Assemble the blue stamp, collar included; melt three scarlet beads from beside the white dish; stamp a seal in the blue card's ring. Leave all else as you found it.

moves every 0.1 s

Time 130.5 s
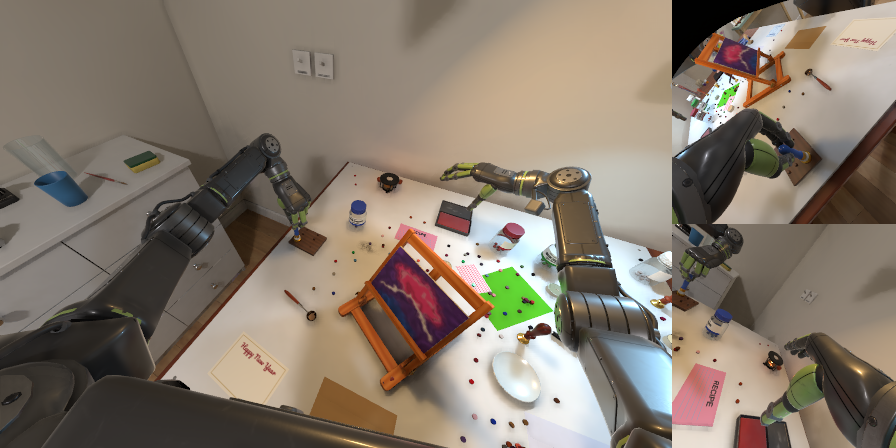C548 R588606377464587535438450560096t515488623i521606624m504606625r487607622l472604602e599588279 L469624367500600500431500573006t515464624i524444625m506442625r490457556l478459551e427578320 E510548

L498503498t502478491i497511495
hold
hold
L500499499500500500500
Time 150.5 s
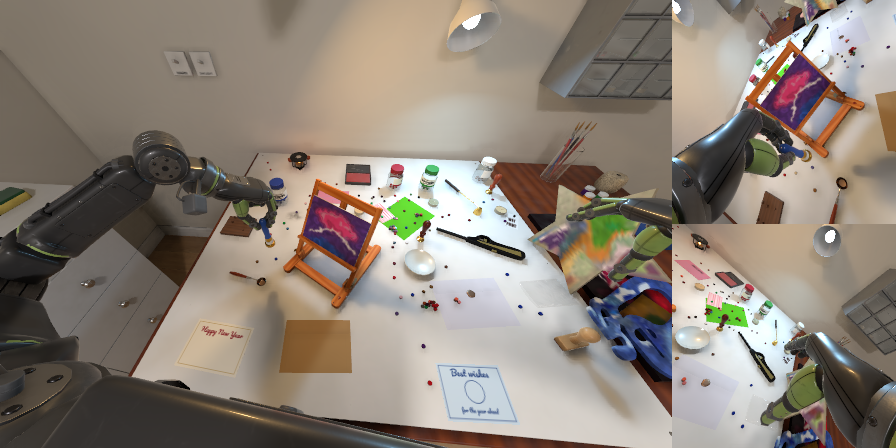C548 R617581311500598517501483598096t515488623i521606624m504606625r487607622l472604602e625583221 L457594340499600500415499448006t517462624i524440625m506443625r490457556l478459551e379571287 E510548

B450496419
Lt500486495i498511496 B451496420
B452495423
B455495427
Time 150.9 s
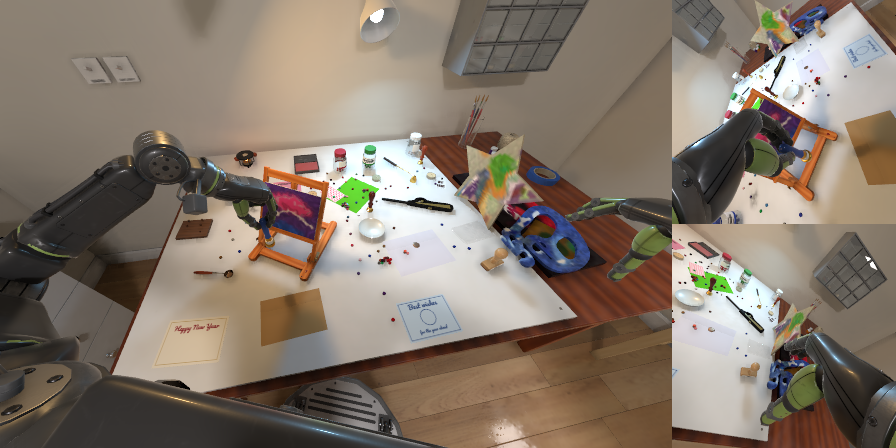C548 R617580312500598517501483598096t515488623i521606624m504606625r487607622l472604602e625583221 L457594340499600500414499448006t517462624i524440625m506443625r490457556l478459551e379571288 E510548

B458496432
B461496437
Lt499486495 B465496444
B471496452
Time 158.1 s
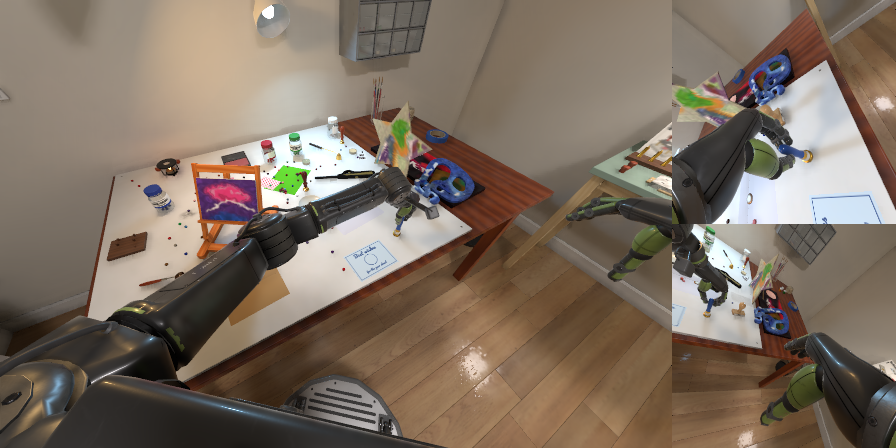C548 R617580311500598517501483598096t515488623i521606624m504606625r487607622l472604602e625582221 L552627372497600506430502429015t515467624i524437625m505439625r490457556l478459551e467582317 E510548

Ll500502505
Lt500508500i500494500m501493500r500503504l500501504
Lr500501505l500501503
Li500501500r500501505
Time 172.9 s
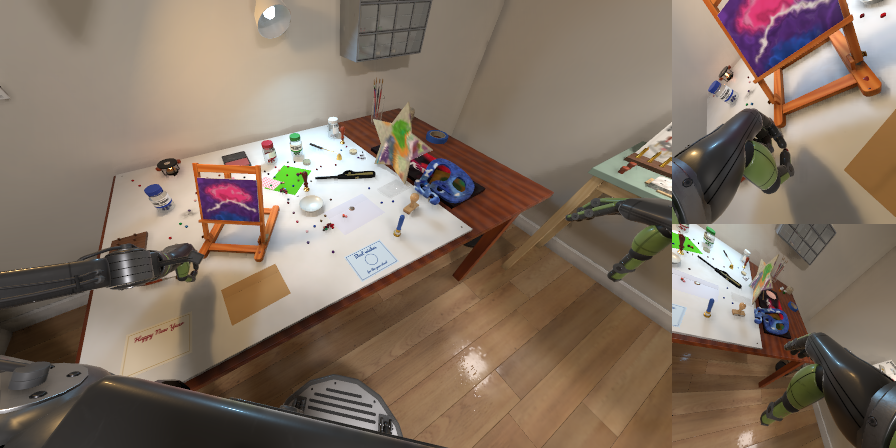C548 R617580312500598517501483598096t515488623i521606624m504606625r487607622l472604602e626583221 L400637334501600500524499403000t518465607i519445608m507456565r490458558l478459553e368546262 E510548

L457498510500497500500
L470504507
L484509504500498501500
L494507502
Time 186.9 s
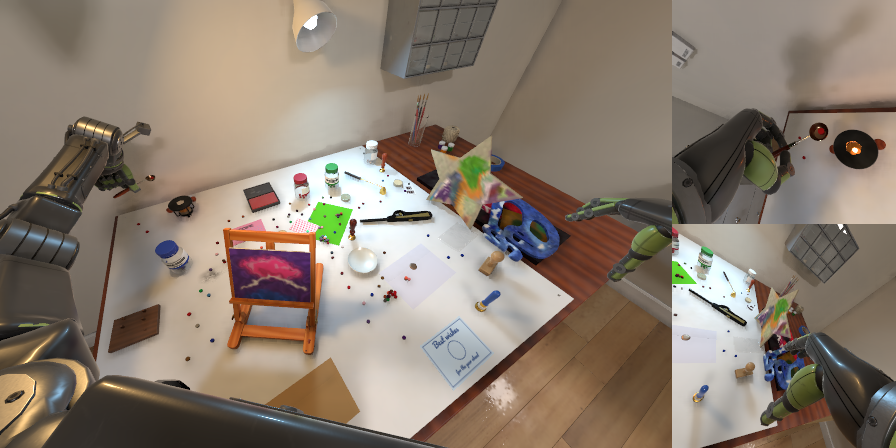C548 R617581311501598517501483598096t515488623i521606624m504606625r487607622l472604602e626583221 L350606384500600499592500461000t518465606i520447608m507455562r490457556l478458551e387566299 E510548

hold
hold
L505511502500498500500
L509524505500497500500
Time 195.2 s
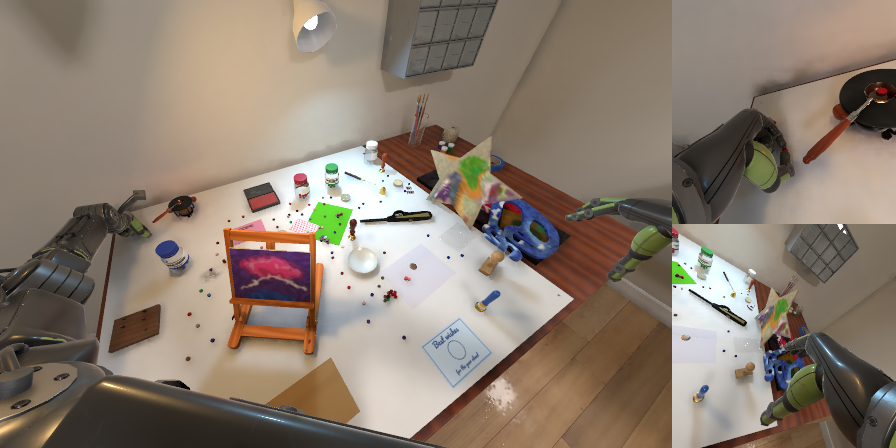C548 R617581312501598517501483598096t515488623i521606624m504606625r487607622l472604602e626583221 L338647379513598516578500437000t518465607i519444608m507457574r490460566l479461559e387581292 E510548

Lt500499498i500502498m500500499r500500499l500499499
Lt500498498i500503498m500500497r500500497l501500497
hold
Lt501496499i501503499m500500497r500500497l501500497
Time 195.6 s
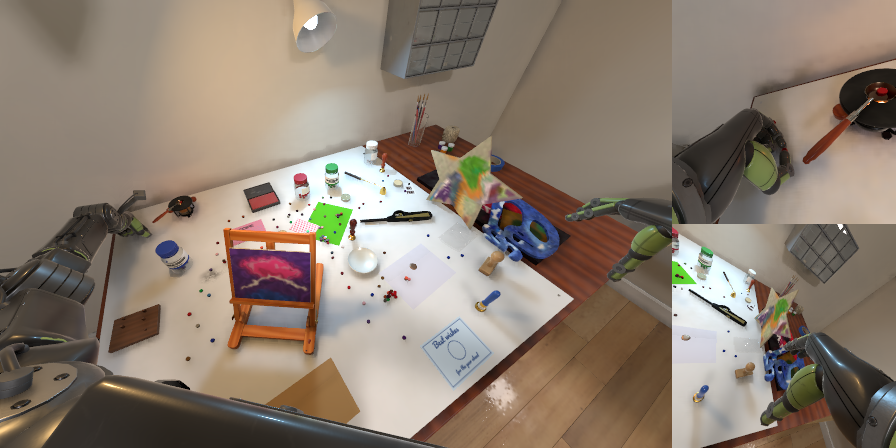C548 R617581312501598517501483598096t515488623i521606624m504606625r487607622l472604602e626583221 L338647379513598516578500437000t518465605i519445607m507457571r490460564l479461557e387581292 E510548

Lm500500497r500500497l500500497
Lt500498499i500502499m500500497
Lm500500497r500499498l500499499
Lt500498499m500499498
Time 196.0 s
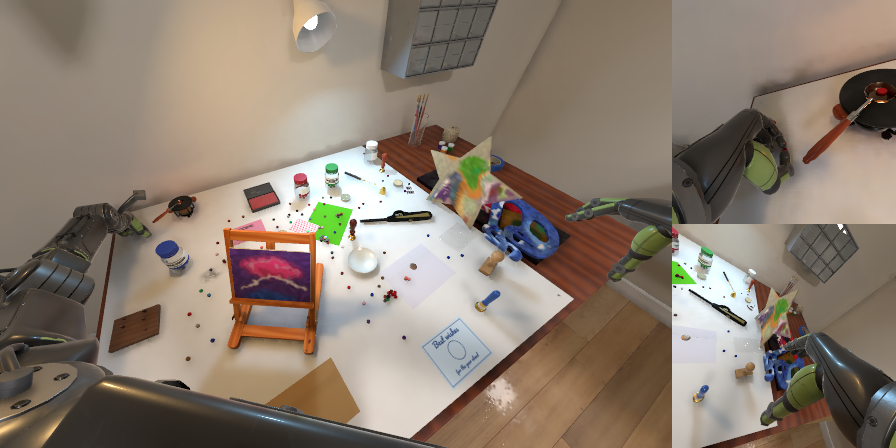C548 R617581312501598517501483598096t515488623i521606624m504606625r487607622l472604602e626583221 L338647379513598516578500437000t518465606i519445608m507457568r490460561l479461554e387581292 E510548

L500498499t500498500m500499500
L500495499
L500491499
L500489499
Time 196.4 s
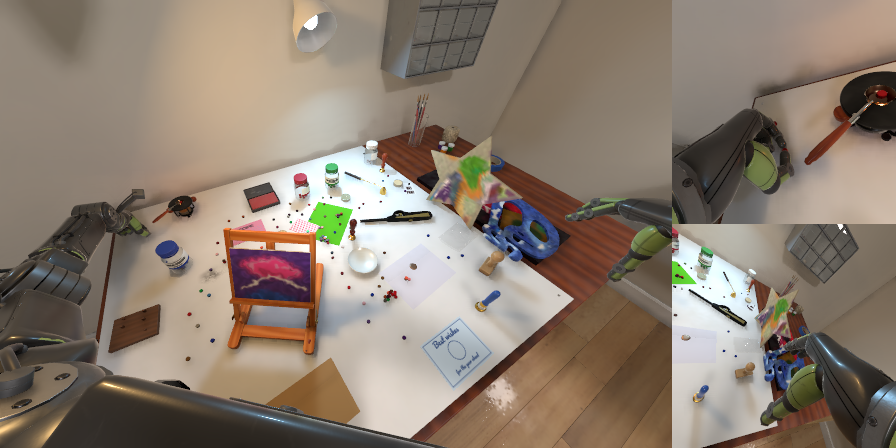C548 R617581312501598517501483598096t515488623i521606624m504606625r487607622l472604602e626583221 L338646379513598516578500437000t518465606i519445608m507456568r490459560l479460554e386580290 E510548

L500487499
L500478499
L501470500
L503464502500500501500
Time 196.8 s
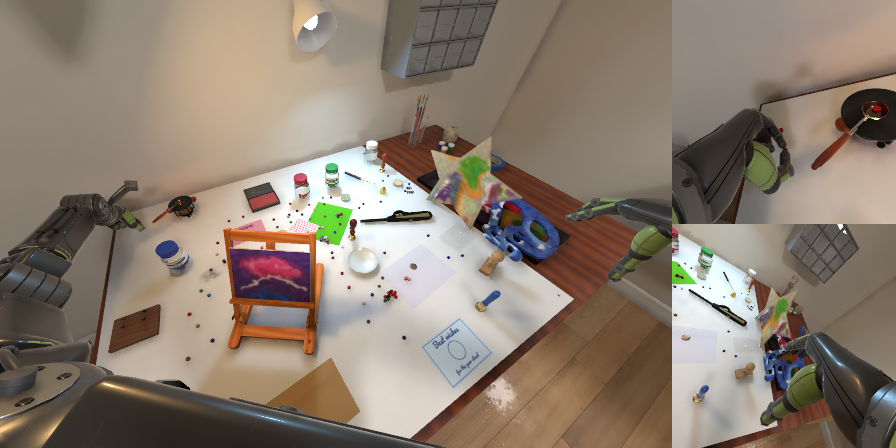C548 R617581312501598517501483598096t515488623i521606624m504606625r487607622l472604602e626583221 L338637379513598516578500437000t518465606i519445608m507456568r490459560l479460554e382577287 E510548

L507463506501500501500
L516473516502501503500
L525487526503501505500
L531496532503501506500
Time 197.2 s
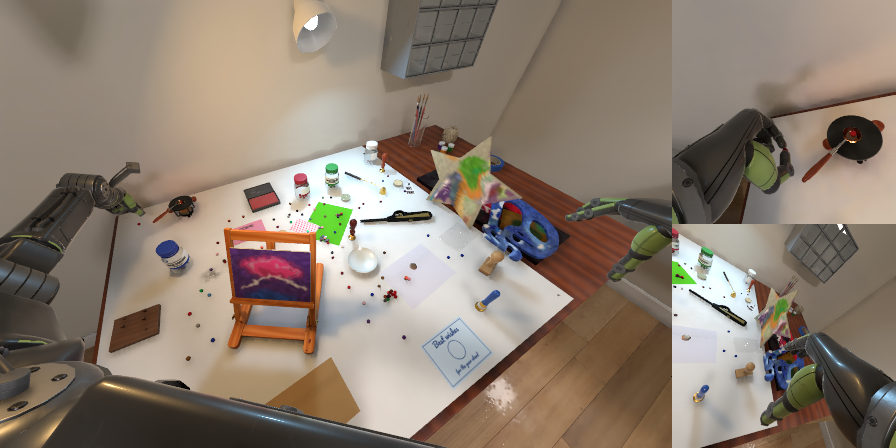C548 R617580312501598517501483598096t515488623i521606624m504606625r487607622l472604602e626583221 L343626384510598518577504437000t518465606i519445608m507456568r490459560l479460554e382574289 E510548

L531498533503501506500
L530499532504502506500
L527500528504502506500
L520503520
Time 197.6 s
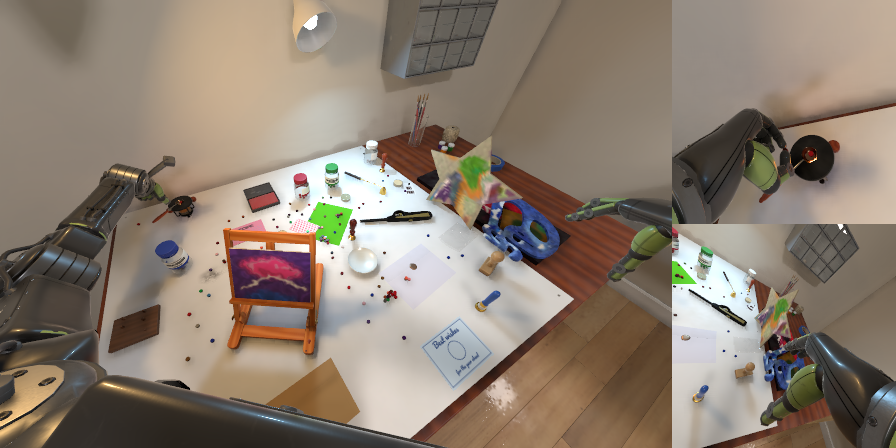C548 R617581312501598517501483598096t515488623i521606624m504606625r487607622l472604602e626583221 L357626400501597523575515435000t518465606i519445608m507456568r490459560l479460554e390578297 E510548

L512505512501500502500
L506504505501500502500
hold
hold
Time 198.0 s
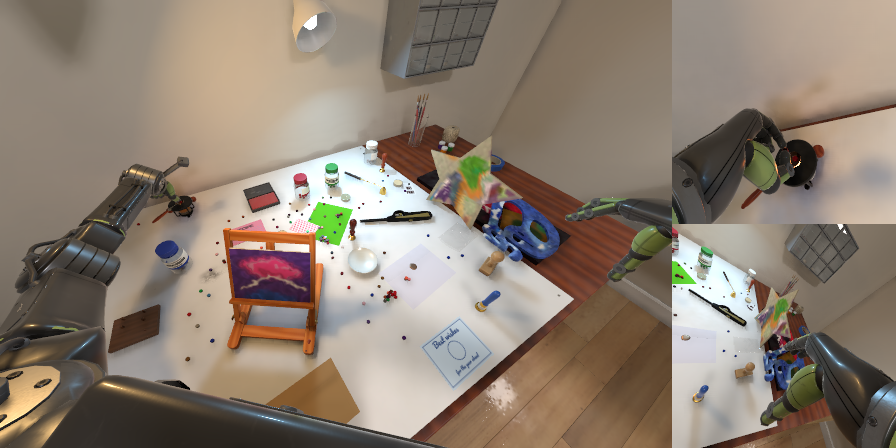C548 R617581311501598517501483598096t515488623i521606624m504606625r487607622l472604602e626583221 L361628403499597524574517435000t518465606i519445608m507456568r490459560l479460554e393579300 E510548

hold
L499504498
L499509497
L500510497
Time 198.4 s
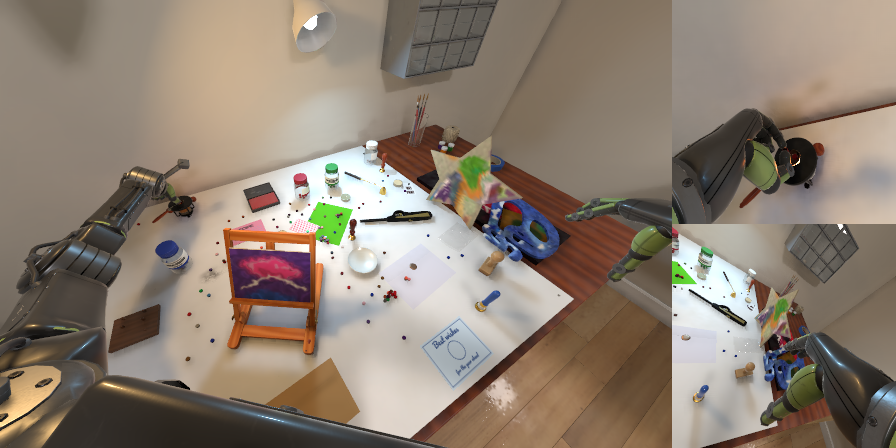C548 R617581311500598517501483598096t515488623i521606624m504606625r487607622l472604602e626583221 L360630403499597525574517435000t518465606i519445608m507456568r490459560l479460554e393580300 E510548

L500507497
L500503499t501497499i500502500
hold
hold
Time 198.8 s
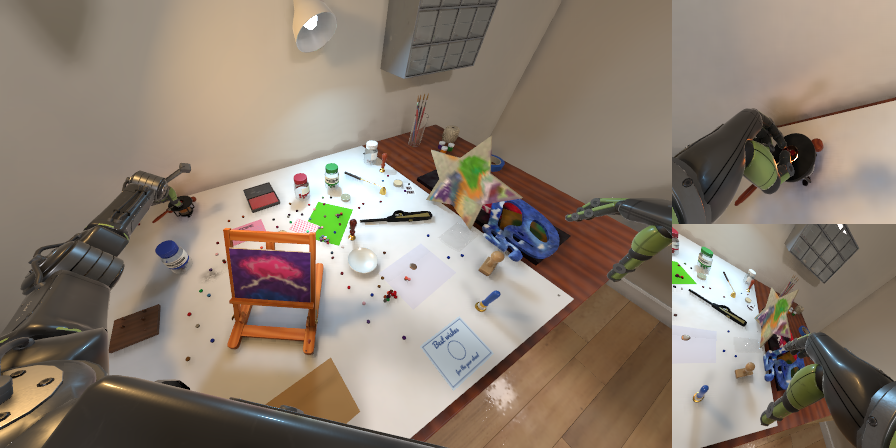C548 R617581311501598517501483598096t515488623i521606624m504606625r487607622l472604602e626583221 L360633402499597524574517435000t518465606i519445608m507456568r490459560l479460554e394581300 E510548

hold
Lt500498499
Lt500499500i500501500
Lt500501500i500499500
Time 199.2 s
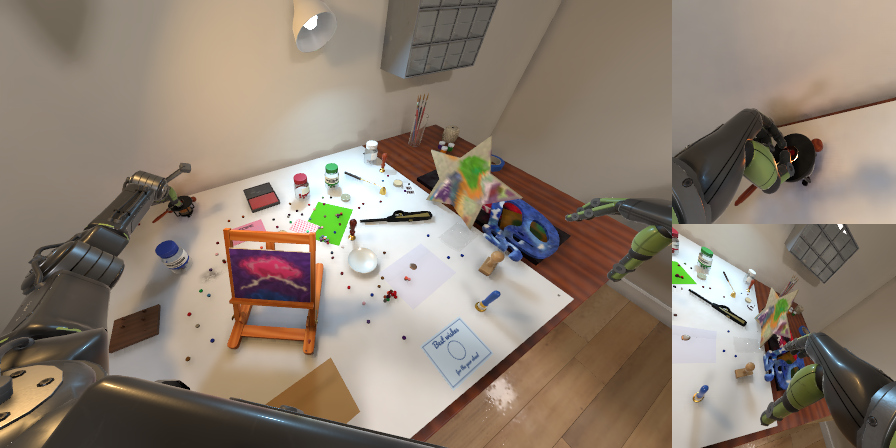C548 R617581311501598517501483598096t515488623i521606624m504606625r487607622l472604602e626583221 L360633402499597524574517435000t518464607i519445609m507456568r490459560l479460554e394581300 E510548

Lt500504501i500496500
Lt500506501i499494500
Lt500504500i499493500m500500502r500500502l500500502
Li499495499m500501504r500501503l500501504
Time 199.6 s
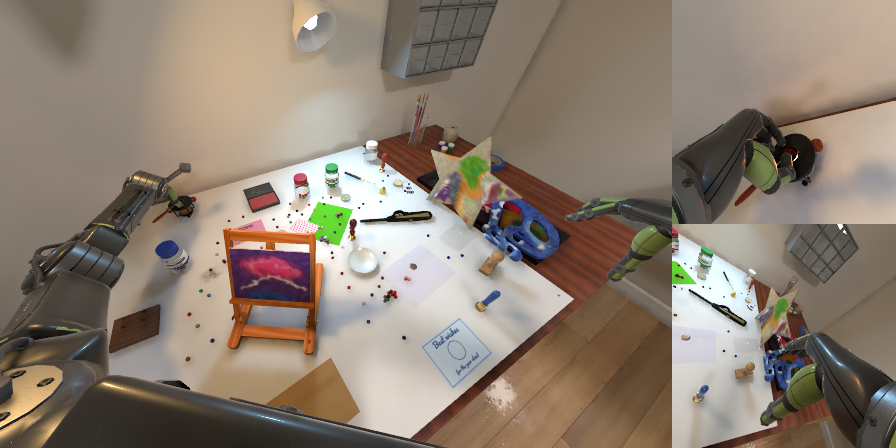C548 R617581311501598517501483598096t515488623i521606624m504606625r487607622l472604602e626583221 L360633402499597524574517435007t518469607i518440609m507456568r490459561l479460555e394581300 E510548

Lm499501505
Lr500501503
Lr500500502l500500502
L500498499m500499501r500500502
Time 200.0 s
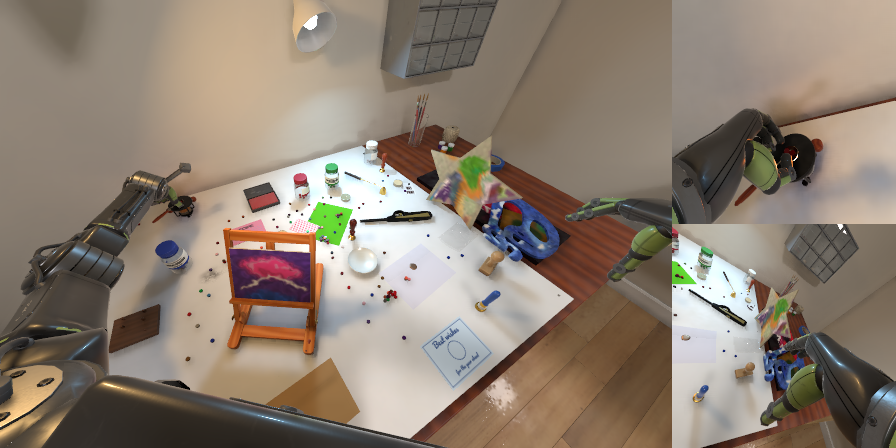C548 R617581311501598517501483598096t515488623i521606624m504606625r487607622l472604602e626583221 L360633402499597524574517435008t518469607i518437608m506457573r490460564l479461559e394581300 E510548

L500492499
L499486497500501500500i500501500m500500501r500500501
L490485490499503501500m500500501
L479488482498506502500
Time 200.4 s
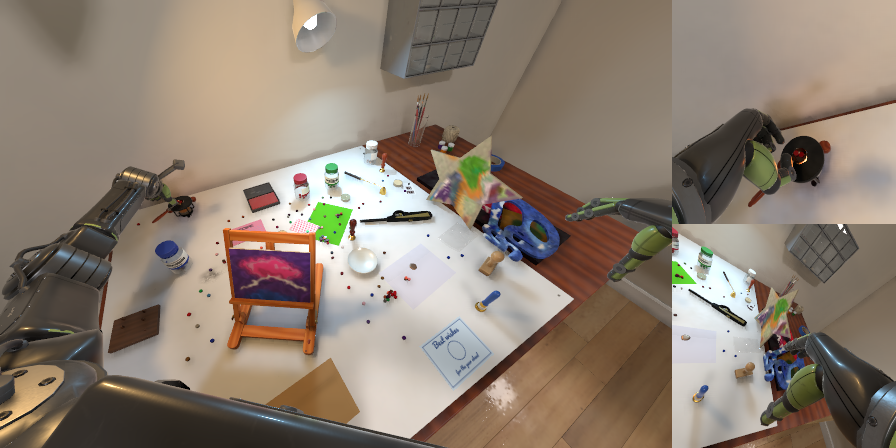C548 R617581311500598517501483598096t515488623i521606624m504606625r487607622l472604602e626583220 L357628400498597523572518433008t518469607i518437608m506457574r490460566l478461560e391579298 E510548

L471493476497508503500
L468497472496509504500e479488478
L467498471496510505500
L466498471496510505500
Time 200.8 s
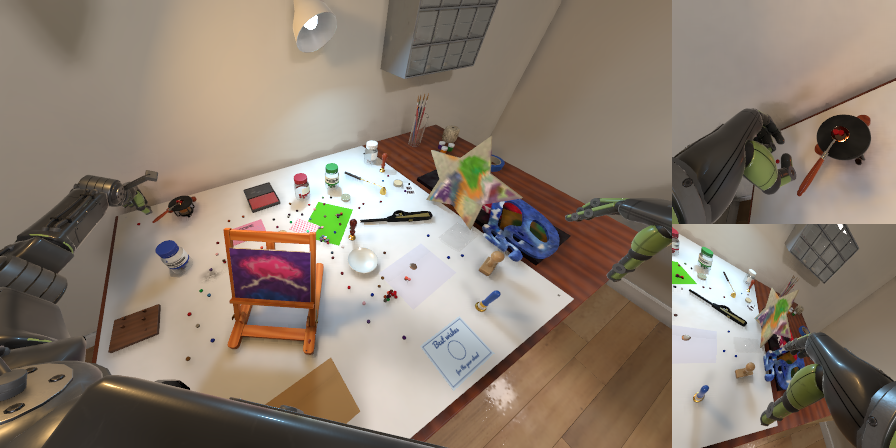C548 R617581312500598517501483598096t515488623i521606624m504606625r487607622l472604602e626583221 L343627389494598519561518423008t518469607i518437608m506457574r490460566l478461560e382575289 E510548

L467500472496510504500
L471503474497509503500
L482511483498506502500
L493517493
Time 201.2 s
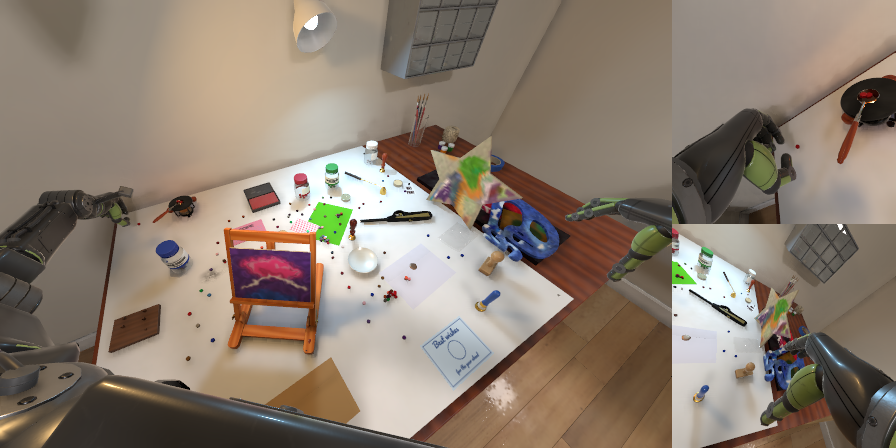C548 R617580312501598517501483598096t515488623i521606624m504606625r487607622l472604602e626583221 L332631380492598515551517416008t518469607i518437608m506457574r490460566l478461560e378573284 E510548

L499513498
L501504499500500501500
L500499499
hold
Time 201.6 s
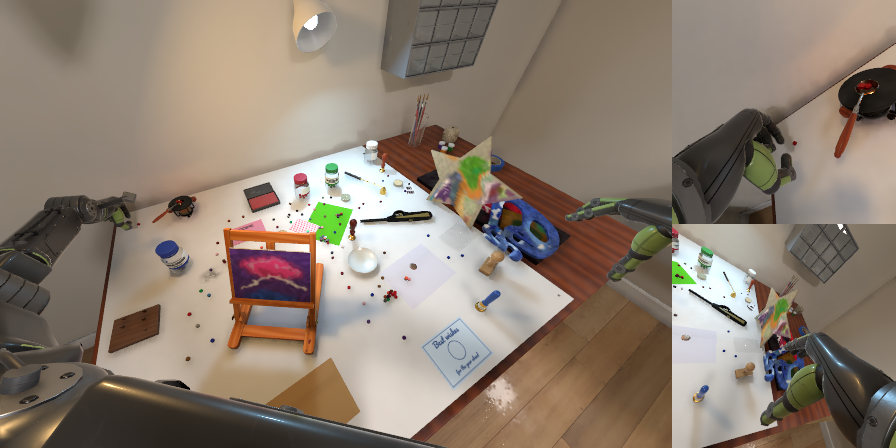C548 R617580312501598517501483598096t515488623i521606624m504606625r487607622l472604602e626583221 L332633380491598515551518416008t518469607i518437608m506457574r490460566l478461560e379574284 E510548

hold
Lt502499502i501502500m499502500r499500498l500500498
Lm500500502
Li500499501
Lt502499502i501502500m500499502r500500498l501500499
Lt502499502i501502500m499499502
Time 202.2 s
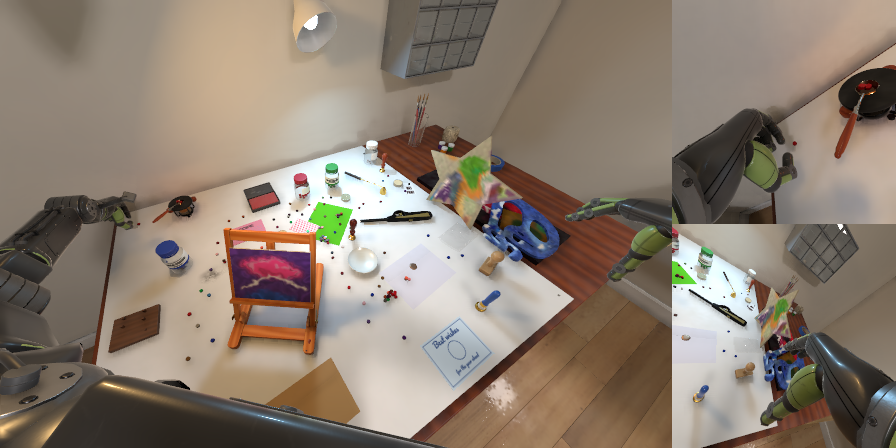C548 R617580312501598517501483598096t515488623i521606624m504606625r487607622l472604602e626583221 L332633380491598515551518416006t520468609i518438608m506457576r489460564l478461558e379574284 E510548

Lt502499502i501502500m499499502l501500499
Lt502499502m500499502r500501499
Lt502499502m500499502l500501499
Lt502498502i501500501m500499502r500501499
Lt502498502m500499502r500500498
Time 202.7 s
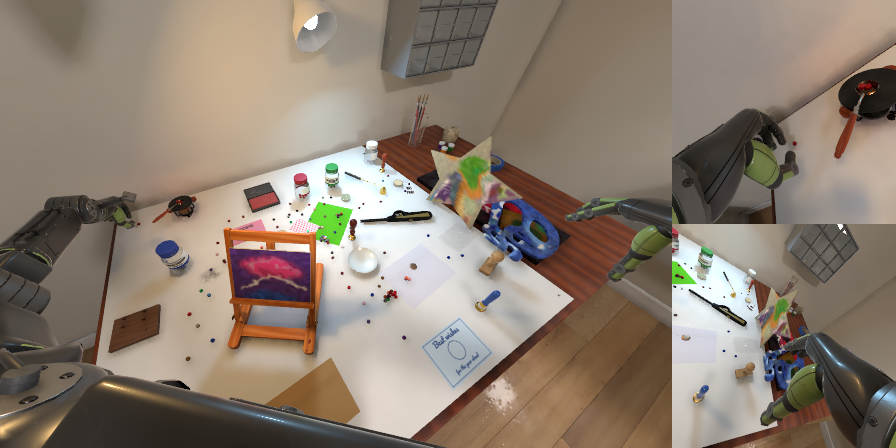C548 R617580312501598517501483598096t515488623i521606624m504606625r487607622l472604602e626583221 L332633380491598515551518416004t523467612i520440609m505456579r490461562l478461556e379574284 E510548

Lm500499502l501500499
Lt502498501i501499501m500499502r500500498l501500499
Lt507484500i500497504m500494511r500501498l501501498
Lt509480499r500501498
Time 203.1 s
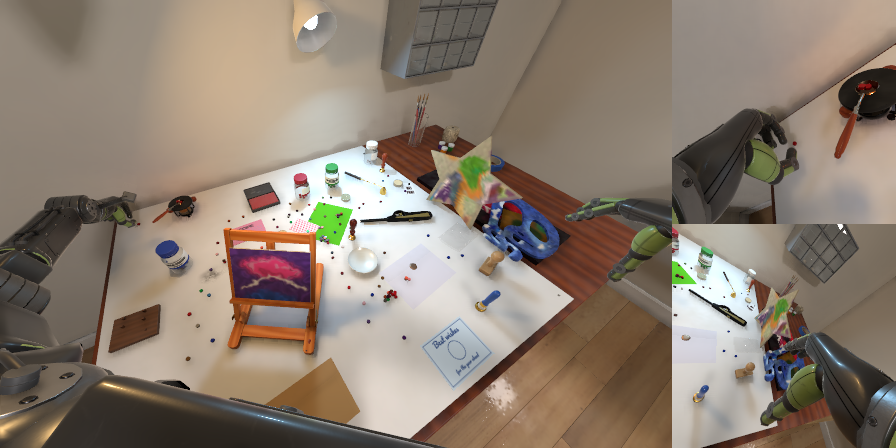C548 R617580312501598517501483598096t515488623i521606624m504606625r487607622l472604602e626583221 L332633380491598515551518416000t528458614i521438612m506452586r490462560l479462555e379574284 E510548

Lt508479497i500497504m499493510
Lt506487498i500496504m499491510
Lt504494500i500496504m499491510
Lt503499502i500496504m499490509
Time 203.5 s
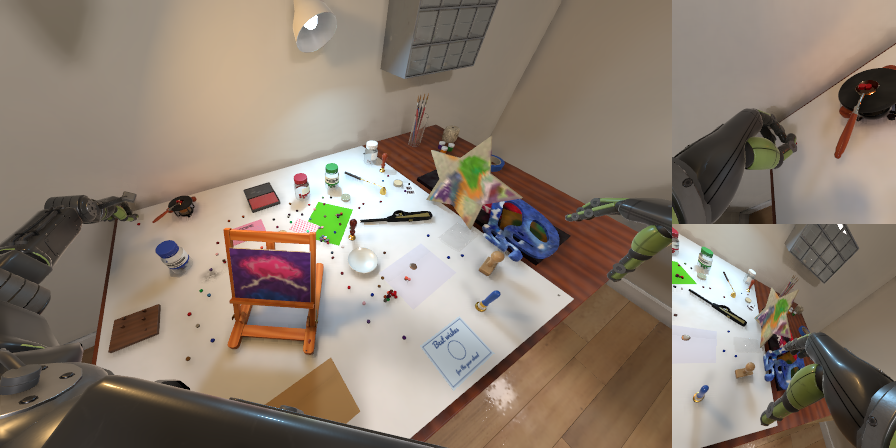C548 R617580312501598517501483598096t515488623i521606624m504606625r487607622l472604602e626583221 L332633380491598515551518416000t536442613i521433617m504442599r490462559l479463554e379574284 E510548

Lt503501502i500496503m500488508
Lt502501502i500495503m500488508
Lt502501501i500495503m501487507
Lt493492496i500505502m500502504
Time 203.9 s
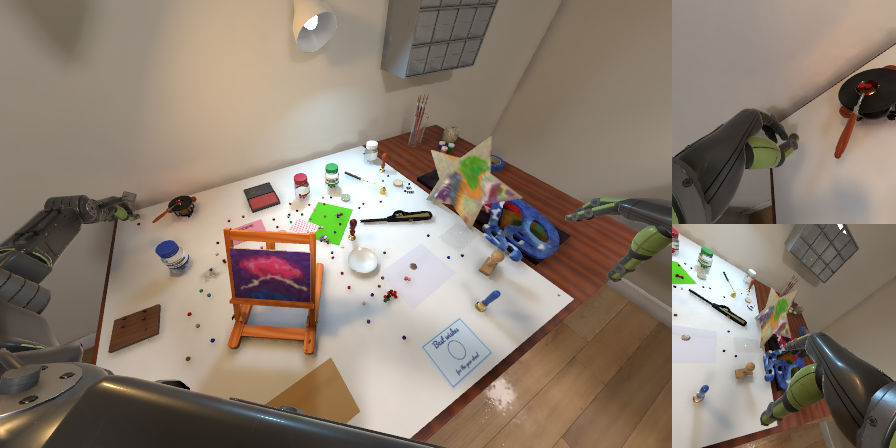C548 R617580312501598517501483598096t515488623i521606624m504606625r487607622l472604602e626583221 L332633380491598515551518416000t538443615i521428620m504429608r490462559l479463554e379574284 E510548

Lt502492494i500492503m500508503
Li499495503m500497505
Lt505498497i500490502m500484505
Lt504500499i500494502m500484505
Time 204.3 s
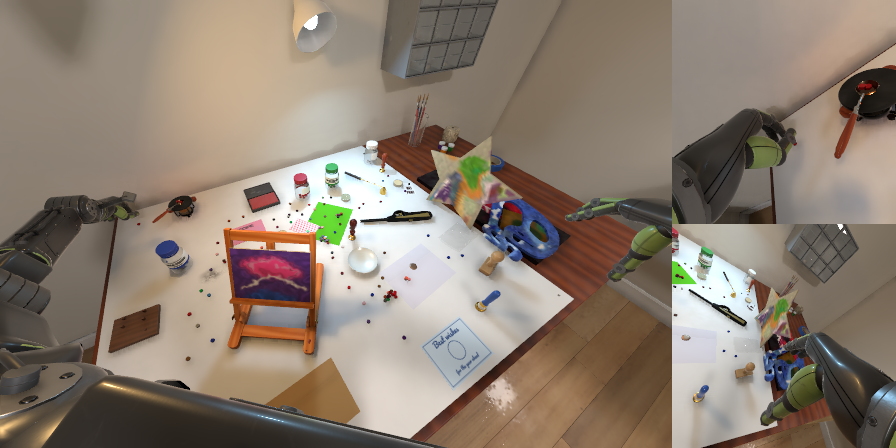C548 R617580312501598517501483598096t515488623i521606624m504606625r487607622l472604602e626583221 L332633380491598515551518416000t540435609i520421624m504422615r490462559l479463554e379574284 E510548

Lt503500499i500493502m500486504
Lt504500499m500491503
Lt504500499i500494501m500492503
Li500493501m500494503
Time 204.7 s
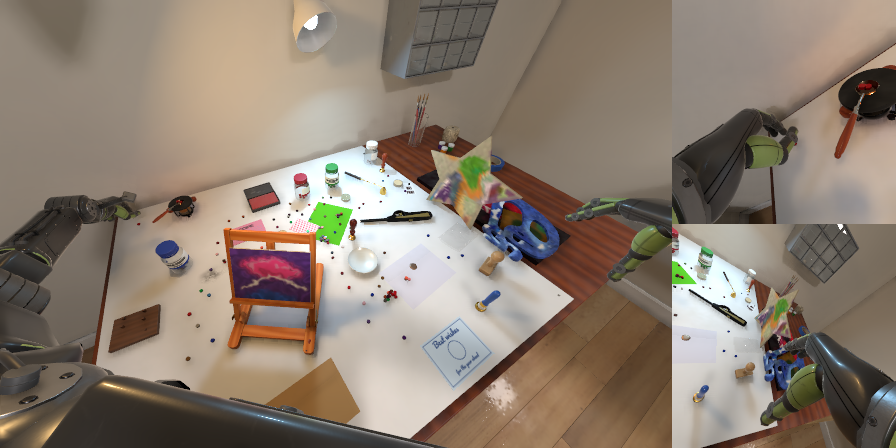C548 R617580312501598517501483598096t515488623i521606624m504606625r487607622l472604602e626583221 L332633380491598515551518416009t544436608i520413626m504410619r490462559l479463554e379574284 E510548

Lt503500499i500493500m500495503
Lt503499499i500493500m500495503
Lt504499499i501493500m500495503
Lt504499499m500494502
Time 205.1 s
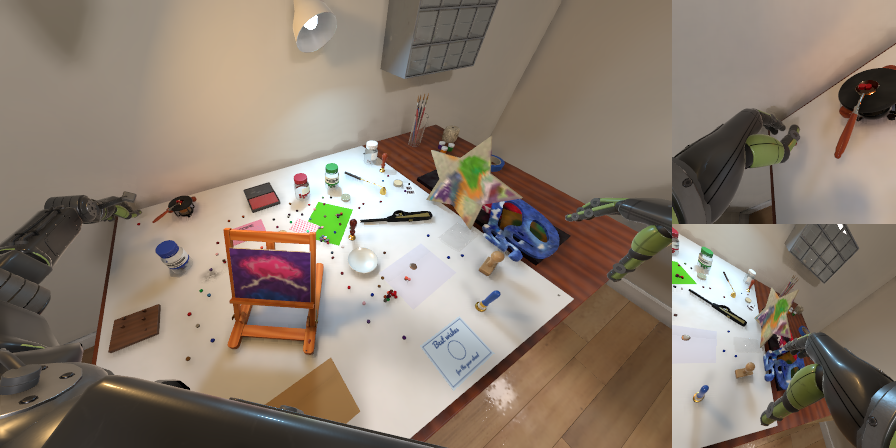C548 R617580312501598517501483598096t515488623i521606624m504606625r487607622l472604602e626583221 L332633380491598515551518416017t549435607i521403627m504403623r490462559l479463554e379574284 E510548

Lt496500501i501495499m500495502
Lt500500499i500492498m500494502
Lm500494501
Lm500495501
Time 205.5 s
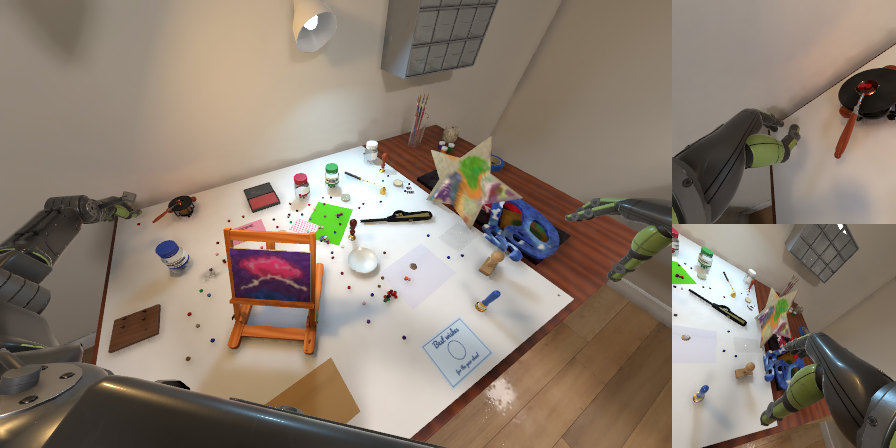C548 R617580312501598517501483598096t515488623i521606624m504606625r487607622l472604602e626583221 L332633380491598515551518416024t548435606i521396625m504396625r490462559l479463554e379574284 E510548

Lt501500500
hold
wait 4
L501508499
L502517499499500500500
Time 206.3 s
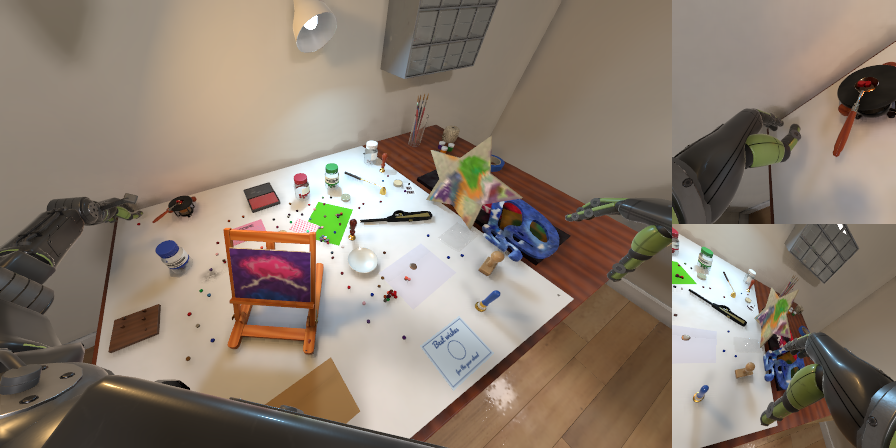C548 R617580312501598517501483598096t515488623i521606624m504606625r487607622l472604602e626583221 L332634380491598515551518416026t549435606i521395624m504393625r490462559l479463554e380575285 E510548

L503521500
L502519500
L501511499
hold
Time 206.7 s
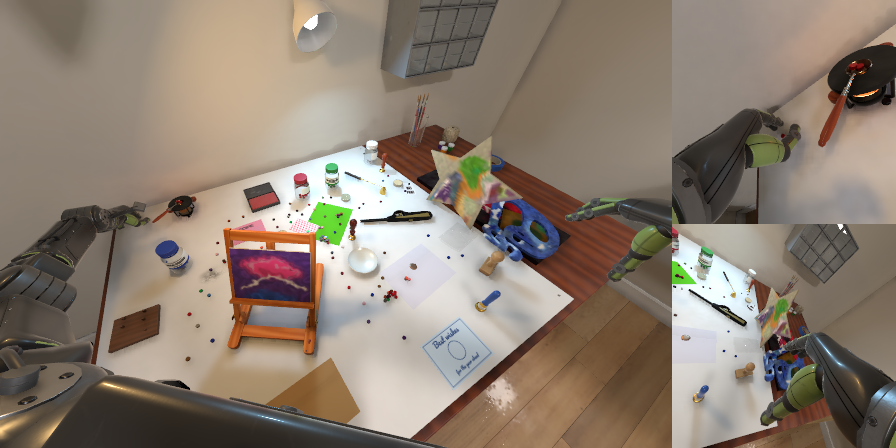C548 R617581312501598517501483598096t515488623i521606624m504606625r487607622l472604602e626583221 L333642380491599515551517416026t549435606i521395624m504393625r490462559l479463554e383579288 E510548

hold
hold
L501500499
L501502498
L501503497
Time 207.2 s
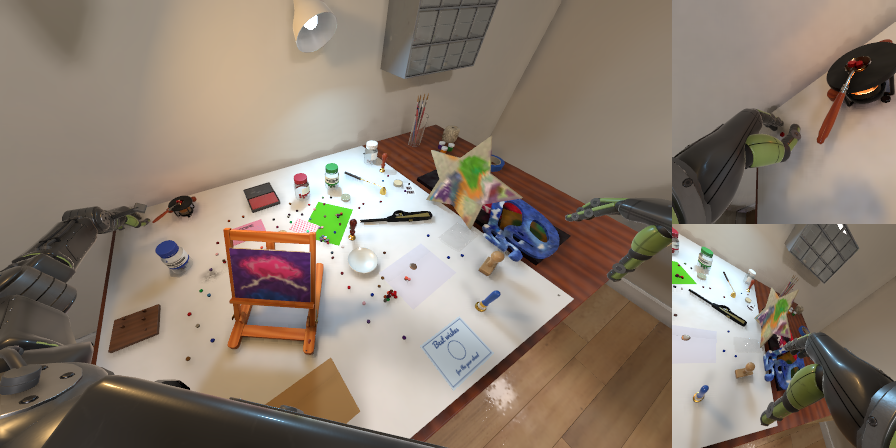C548 R617581312501598517501483598096t515488623i521606624m504606625r487607622l472604602e626583221 L333643379491599514551517416026t549435606i521395624m504393625r490462559l479463554e383579287 E510548

L501502497
L500501499
L500501499
L501501500
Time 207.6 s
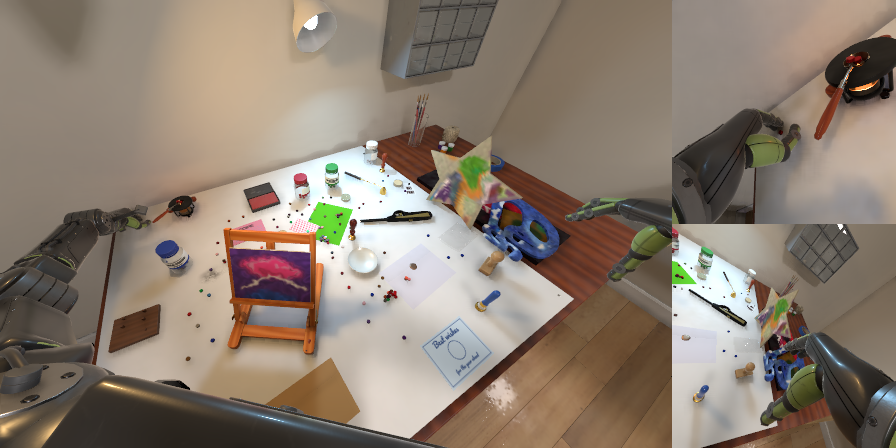C548 R617580312501598517501483598096t515488623i521606624m504606625r487607622l472604602e626583221 L333645379491599515551517416026t549435606i521395624m504393625r490462559l479463554e383580287 E510548

hold
L501500499
L500500499
L500501499
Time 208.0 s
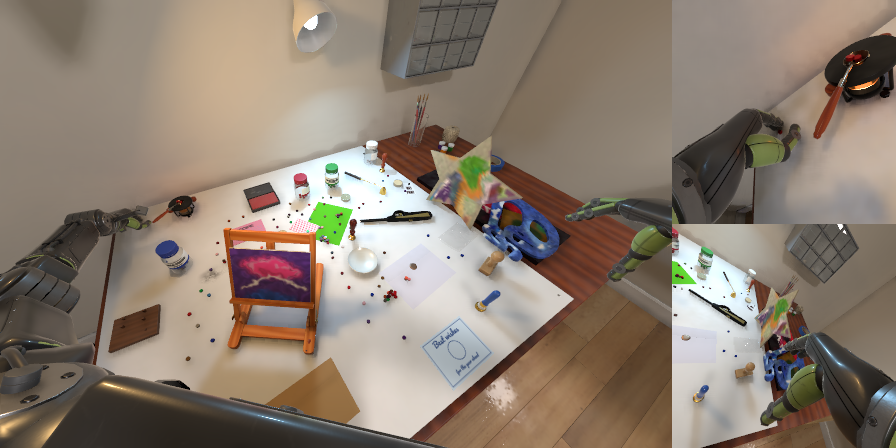C548 R617581312501598517501483598096t515488623i521606624m504606625r487607622l472604602e626583221 L333645379491598515551517416026t549435606i521395624m504393625r490462559l479463554e384580288 E510548

hold
L500499499m499501500
Lm499502500
hold
Lm499502500
hold
Lm500502501
L501499499
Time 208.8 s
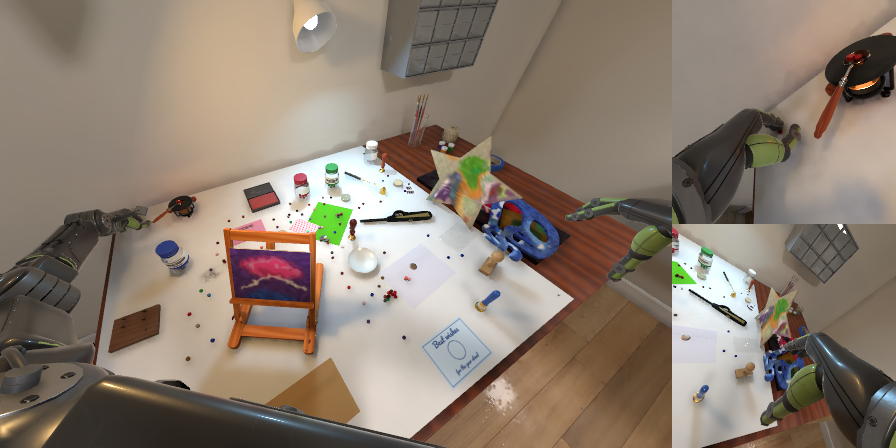C548 R617581312501598517501483598096t515488623i521606624m504606625r487607622l472604602e626583221 L332645379491598515551517416026t549435606i521395624m503394625r490462559l479463554e384580288 E510548

L502499498m502501501
L503499496
L503499493500500500500m503501501
L504499492
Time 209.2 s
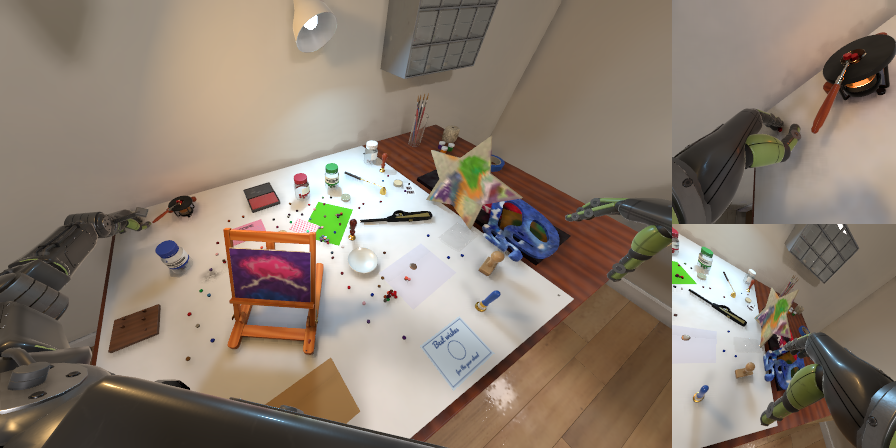C548 R617581312501598517501483598096t515488623i521606624m504606625r487607622l472604602e626583221 L334645377491598515551517416026t549435606i521395624m506393626r490462559l479463554e382580285 E510548

L504499491m500501500
L505499489m498502499
L506498488m496503498
L507498488500500500500m495502498
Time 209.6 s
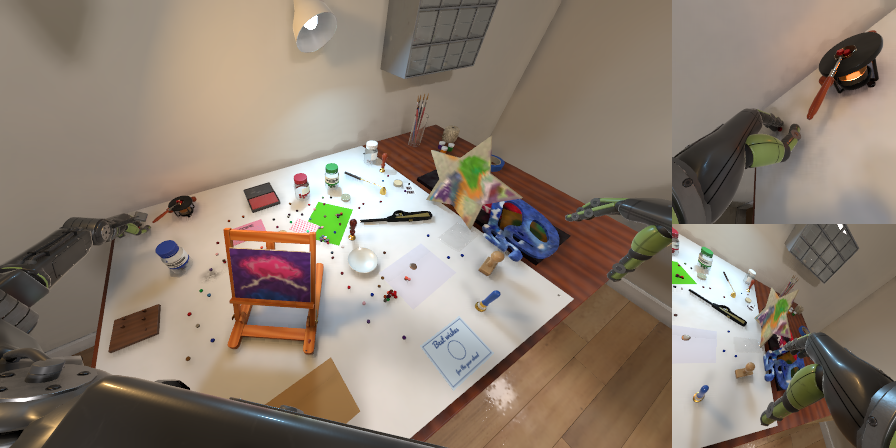C548 R617580312501598517501483598096t515488623i521606624m504606625r487607622l472604602e626583221 L336645373491598515551517416025t549435606i521395624m503396625r490462559l479463554e377577278 E510548

L507498487m498500499
L507499487m501498501
L506498488
L506498488m502499501
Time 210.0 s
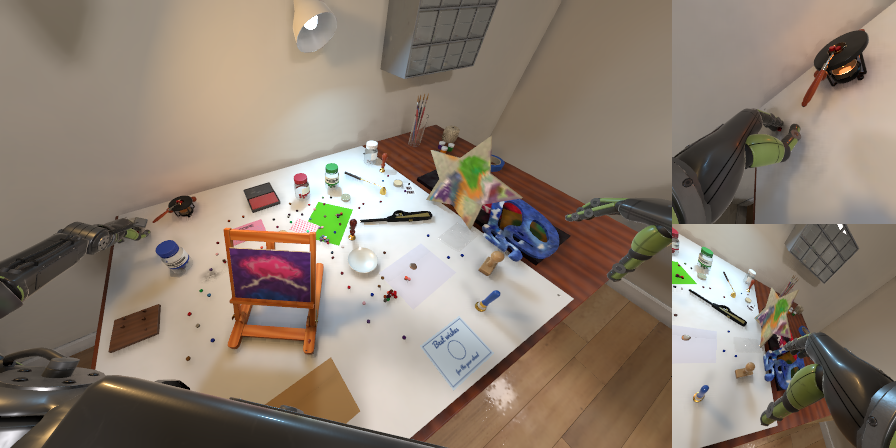C548 R617580312501598517501483598096t515488623i521606624m504606625r487607622l472604602e626583221 L338645367491598515551517416026t549435606i521395624m503394625r490462559l479463554e373573273 E510548

L506498488
L506499489
L506499491
L505499493
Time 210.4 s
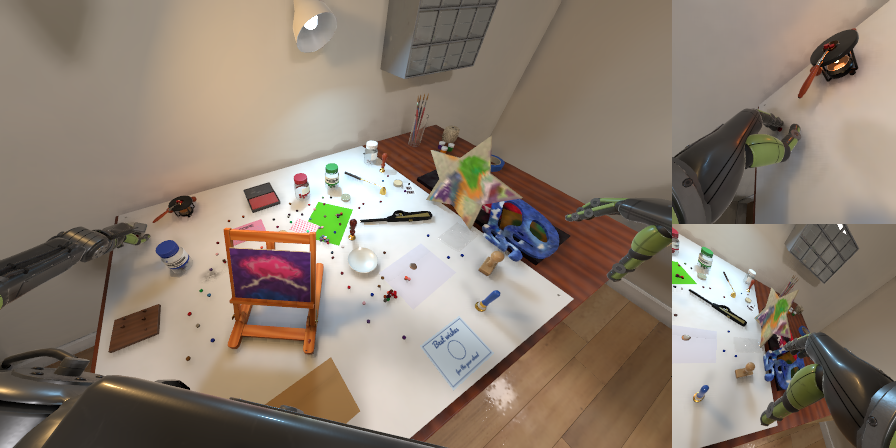C548 R617580312501598517501483598096t515488623i521606624m504606625r487607622l472604602e626583221 L341645363491599515551517416026t549435606i521395624m504394625r490462559l479463554e371568269 E510548

L503498496
L502499497
hold
hold
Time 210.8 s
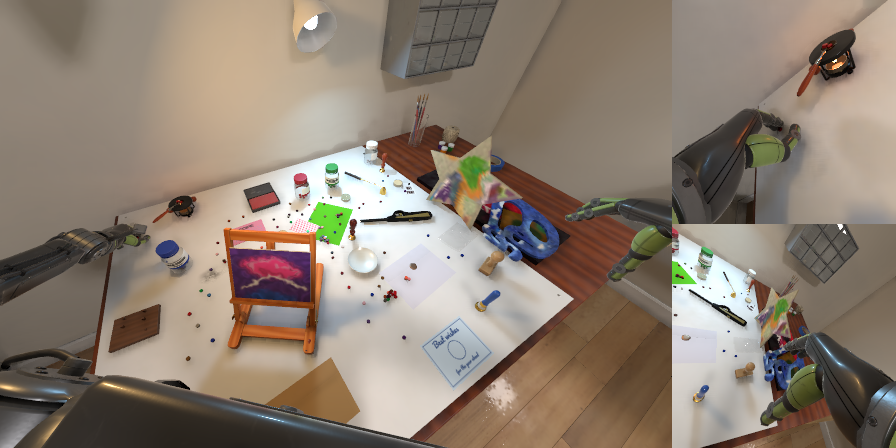C548 R617580312501598517501483598096t515488623i521606624m504606625r487607622l472604602e626583221 L341645362491599515551517416026t549435606i521395624m504394625r490462559l479463554e371566268 E510548

hold
hold
L499494501
L497488504500499500500
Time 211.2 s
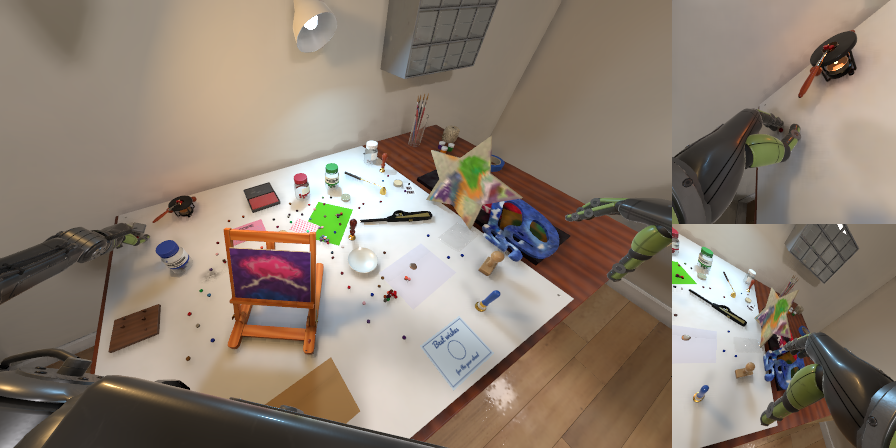C548 R617580312501598517501483598096t515488623i521606624m504606625r487607622l472604602e626583221 L341644363491599514551517416026t549435606i521395624m504394625r490462559l479463554e371566268 E510548

L495485507500496498500
L493486509500492495500
L491488511499488492500
L490488512499486491500
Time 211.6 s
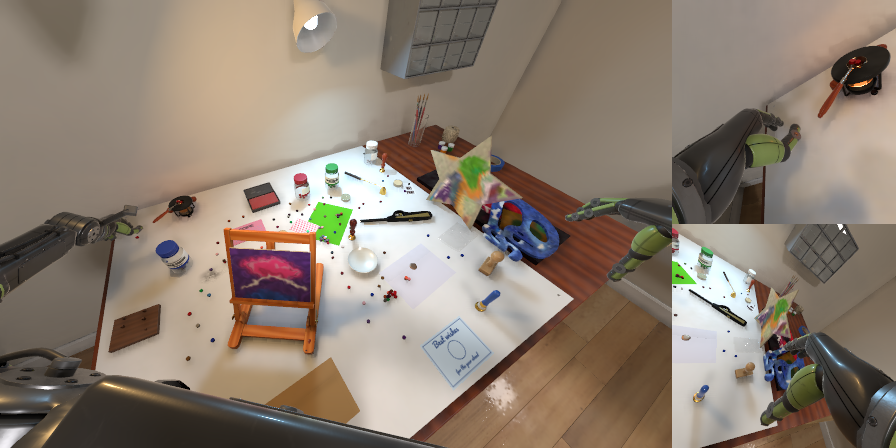C548 R617580312501598517501483598096t515488623i521606624m504606625r487607622l472604602e626583221 L338639366497599513561513422026t549435606i521395624m504394625r490462559l479463554e372568271 E510548

L490489512499486491500
L491490510499487492500
L493492508499490493500
L495494505499492495500
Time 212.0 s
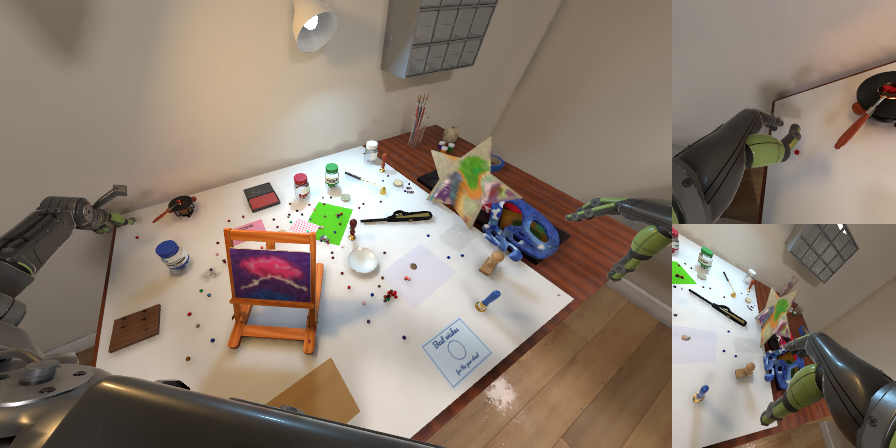C548 R617580312501598517501483598096t515488623i521606624m504606625r487607622l472604602e626583221 L334635371508599512577501436026t549435606i521395624m504394625r490462559l479463554e376573279 E510548

L498496503
hold
L500498499
hold
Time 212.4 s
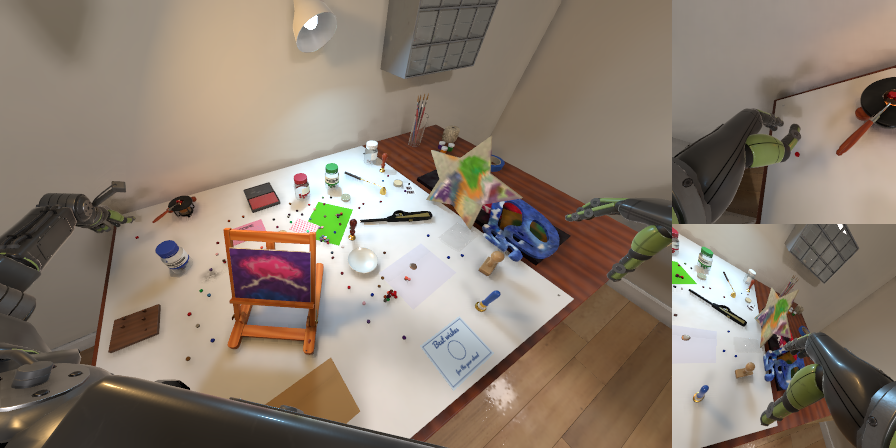C548 R617580312501598517501483598096t515488623i521606624m504606625r487607622l472604602e626583221 L334634371509599511578500438026t549435606i521395624m504394625r490462559l479463554e377574281 E510548

Lt497515508i495509501m500526497r500498507l500498506
L501500500t485533509i494517499m501559468
L501502500t470545502i495516497m502557449r500498506
L500503499t471537494i498513489m502533454
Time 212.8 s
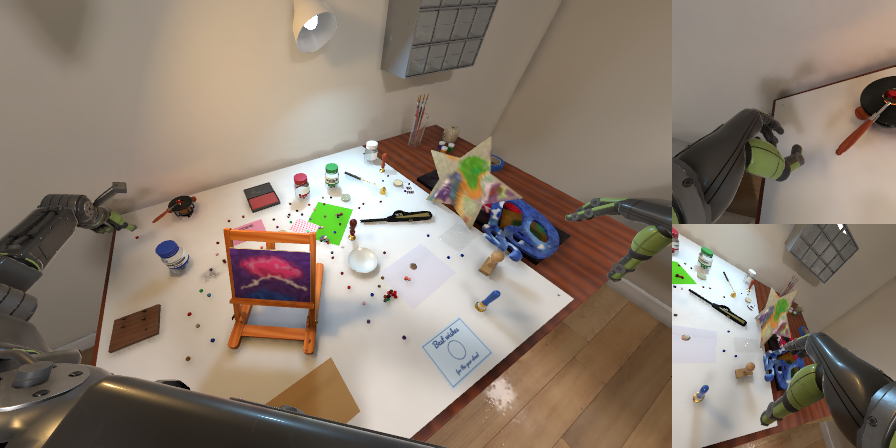C548 R617580312501598517501483598096t515488623i521606624m504606625r487607622l472604602e626583221 L334635372509599511578500437018t535462615i516411624m505449598r490460565l479461560e377574281 E510548

L500502499t481520492i500512484
L500502499t494495494i501511486
L501502500t499493498i501510493
L501503500t500490499i501510498
